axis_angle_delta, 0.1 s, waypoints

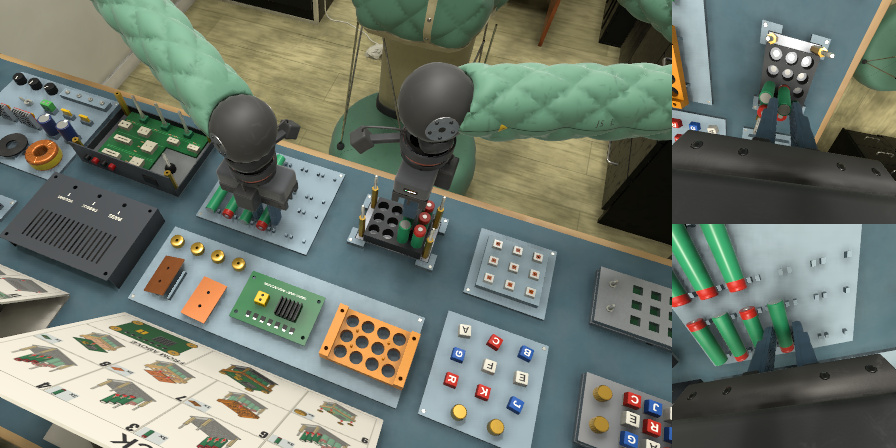R 782 -57 16, 0 1 -100, 0 100 1, 23. L 722 171 89, 1 0 -100, -100 0 -1, 17. Base. Camera 1134 222 698, -47 -21 -86, -38 93 -1

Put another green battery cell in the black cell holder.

right position: 0.0 0.0 0.0; rotation: 0.12 0.93 -0.36 0.6
left position: 0.0 0.0 -0.4; rotation: -0.08 0.82 -0.57 0.7; gripper: 0.0
base: 0.0 0.0 0.0
